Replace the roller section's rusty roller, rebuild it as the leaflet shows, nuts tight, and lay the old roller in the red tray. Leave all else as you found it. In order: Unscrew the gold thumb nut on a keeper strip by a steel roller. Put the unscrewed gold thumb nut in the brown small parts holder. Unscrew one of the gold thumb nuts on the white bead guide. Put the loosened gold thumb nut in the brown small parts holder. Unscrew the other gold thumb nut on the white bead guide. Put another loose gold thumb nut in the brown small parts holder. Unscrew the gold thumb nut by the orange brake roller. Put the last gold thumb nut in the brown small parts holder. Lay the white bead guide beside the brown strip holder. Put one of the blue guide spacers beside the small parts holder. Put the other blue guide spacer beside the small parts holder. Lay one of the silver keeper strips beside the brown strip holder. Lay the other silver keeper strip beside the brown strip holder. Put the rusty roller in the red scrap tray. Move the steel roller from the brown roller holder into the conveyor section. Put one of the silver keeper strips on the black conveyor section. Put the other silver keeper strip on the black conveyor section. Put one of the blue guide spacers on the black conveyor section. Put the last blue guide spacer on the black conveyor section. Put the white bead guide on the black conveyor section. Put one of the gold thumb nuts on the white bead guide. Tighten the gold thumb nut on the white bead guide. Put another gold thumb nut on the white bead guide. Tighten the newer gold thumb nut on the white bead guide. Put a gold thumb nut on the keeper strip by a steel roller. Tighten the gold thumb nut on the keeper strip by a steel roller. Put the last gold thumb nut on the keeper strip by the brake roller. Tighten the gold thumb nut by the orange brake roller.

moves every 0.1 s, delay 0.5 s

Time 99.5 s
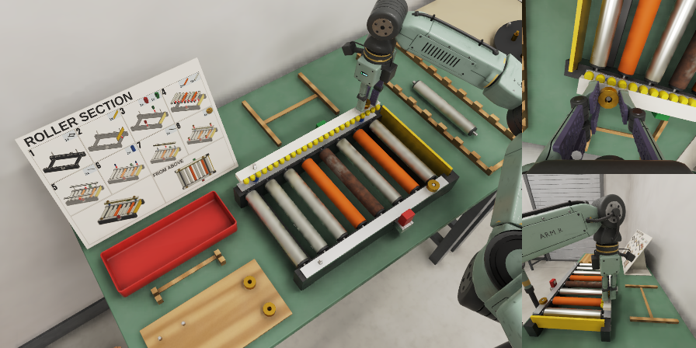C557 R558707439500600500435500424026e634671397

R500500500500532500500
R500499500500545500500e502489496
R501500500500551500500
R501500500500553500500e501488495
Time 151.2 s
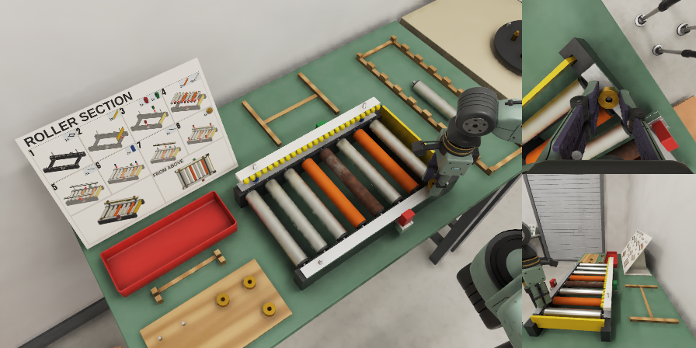C557 R594719386500600500491500400026e677662352

R500500501501463500500
R500500501501453500500
R500500501500448500500e501523512
R500499501500449501500e500509504
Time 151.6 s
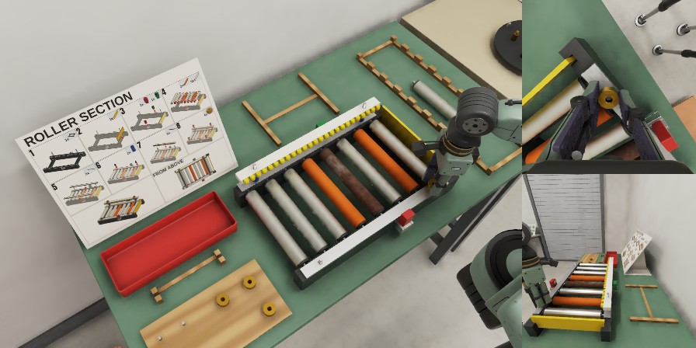C557 R594719386500600500492500400026e677662352

R500499501500448501500e500501500
R499499501501448500500e500503502
R499499501501448500500e500500500
R499499501500449501500e500501500
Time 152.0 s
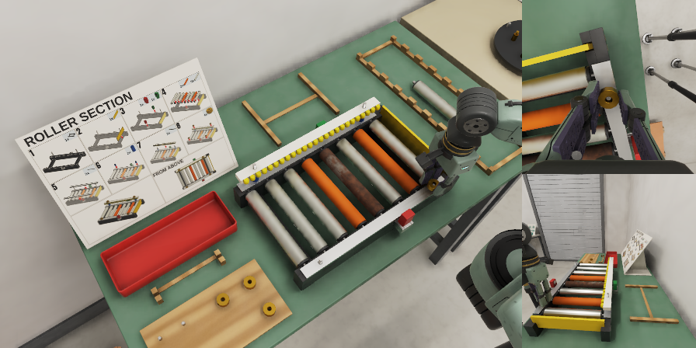C557 R594719386500600500544500410026e678672357

R499499501500448501500e500500500
R499499501500448501500e500494498
R499498501500448501500e500498499
R499498501500449501500e500502500
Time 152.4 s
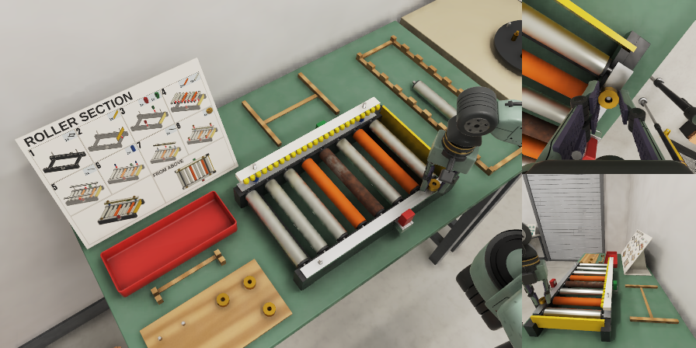C557 R594719386500600500594500467026e678675358

R499498501500449501500e500500500
R499498500500448501500e500502501
R499498500500448501500e500500500
R499498500500448501500e500502501
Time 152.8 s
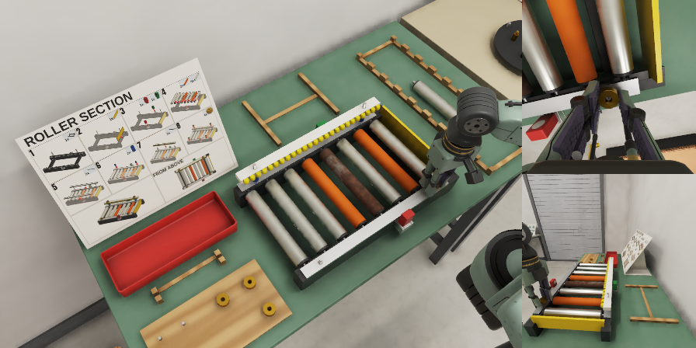C557 R594719386500600500590500543026e678673358

R499498500500448501500e500501501
R499498500500448501500e499499499
R499498500500448500500e500498499
R499498500500447500500e499498499
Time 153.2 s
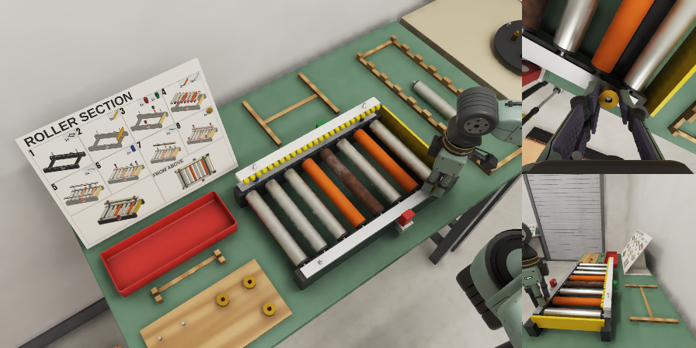C557 R594719387500600500534500594026e678674358

R499498500500448500500e500497499
R499498500500449500500e500501502
R500497500500449500500e500499500
R500497500500450500500e500501501
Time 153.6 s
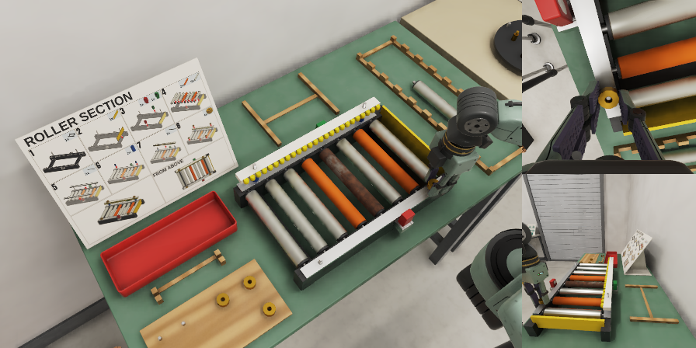C557 R594719387500600500458500591026e678674358

R500497500500458500500e500496498
R500499500500470500500e500497499
R500500500500483500500
hold
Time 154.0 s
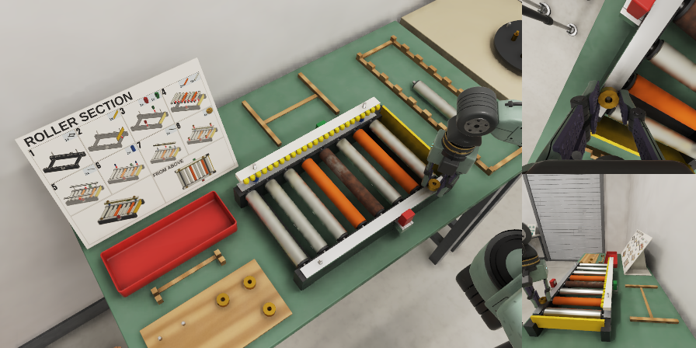C557 R594719387500600500406500534026e678674358

hold
R500488500
R499476499500501500500e496487499
R493469495500504500500
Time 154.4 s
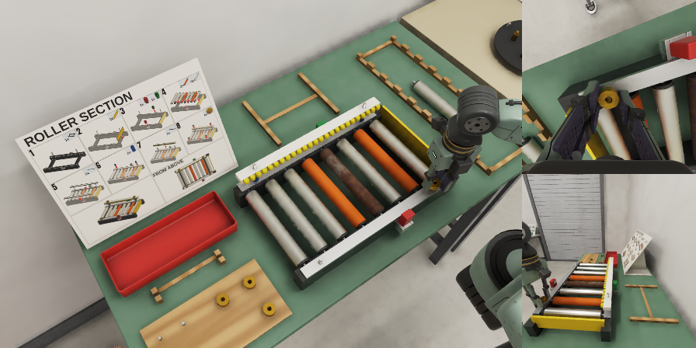C557 R594718387500600500404500472026e678673358

R484468489500509500500e487470503
R472479481499515500500e482464505
R463494475499519500500e477471514
R460501473500521500500e473488529
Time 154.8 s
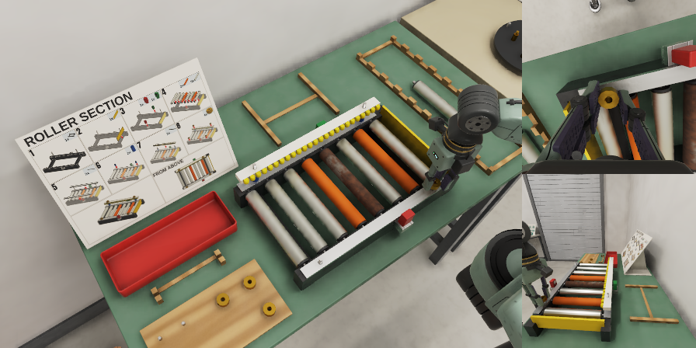C557 R594716387500600500405500467026e678673358

R460501473500521501500e469498538
R459501473499522501500e463499541
R459502472499522501500e458498540
R459502472499521501500e453497538
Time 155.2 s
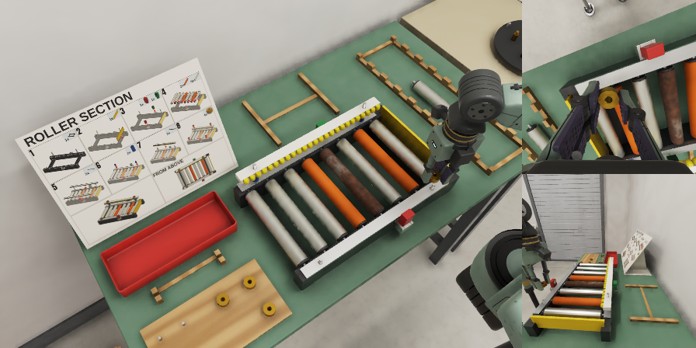C557 R587704382500600500402500481026e672661359

R459502473500521501500e448498535
R459502473500522501500e444499531
R460501473499522501500e441500527
R459501472499522501500e437501523
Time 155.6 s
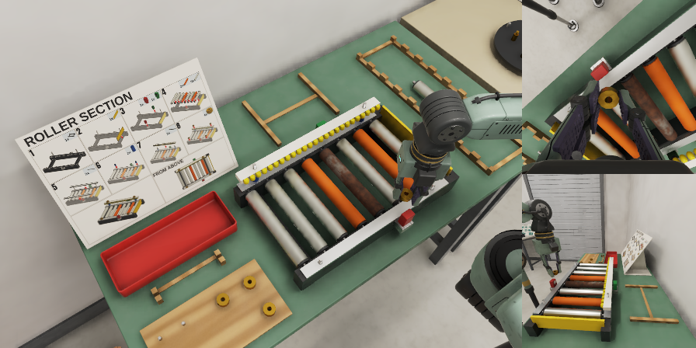C557 R569704370500600500401500513026e658656374

R458502472500522501500e434504518
R459502472500521500500e434507513
R460502472500521501500e434509508
R459503472500522501500e435513504
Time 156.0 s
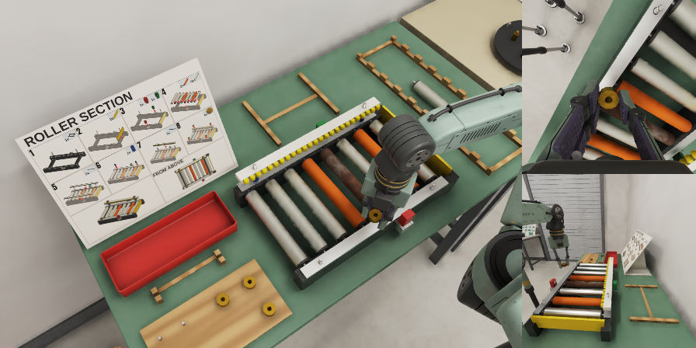C557 R551705358500600501410500544026e635655389

R459503472499522501500e438510497
R459504472499522501500e442508492
R460505472500522501500e449502487
R459506471500523501500e448505483
